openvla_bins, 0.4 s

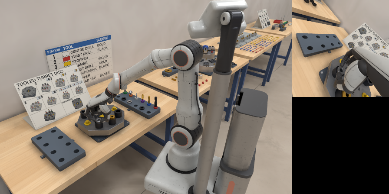R -267 140 1276, 0 87 50, -98 -10 18, 14, tips 25 42 155, 26 91 156, 9 64 89, -14 60 79, -31 59 72. Base. Camera 855, 1 -87 -50

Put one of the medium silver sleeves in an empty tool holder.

128 126 127 128 128 128 27 125 107 137 126 146 137 128 128 128 128 128 128 128 128 128 128 128 128
